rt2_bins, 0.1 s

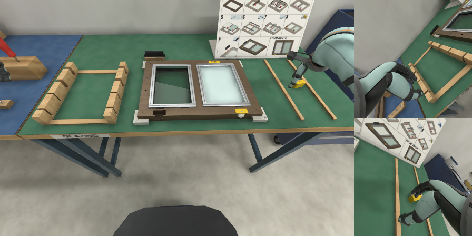R 603 -470 59, 0 1 -100, 76 -65 -1, 57, tips 13 4 104, 18 74 105, 4 75 105. L 443 402 204, 0 0 -100, -100 0 0, 24, tips 13 -21 105, 17 -58 105, 3 -58 105. Base. Camera 183 -2 431, 56 -2 -83, -3 -100 1

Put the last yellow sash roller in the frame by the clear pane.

0 131 121 128 127 129 113 72 128 128 128 128 128 128 128 128 128 128 128 128 128 128 128 179 128 128 128 128 128 128 128 128 128 128 128 128
